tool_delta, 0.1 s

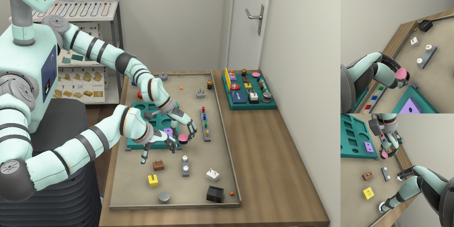R -45 722 782, 0 100 0, 84 0 54, 81, tips 13 -10 103, 18 89 104, 3 89 105. L 37 791 949, 7 100 0, -97 6 25, 31, tips 13 -17 105, 18 -61 105, 3 -60 106. Base. Camera 1670, -1 59 81, 100 1 0

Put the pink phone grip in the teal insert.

R500500500500500500500t500500500 L502551489500496500485t501489498i500508498m500504499 B500500500
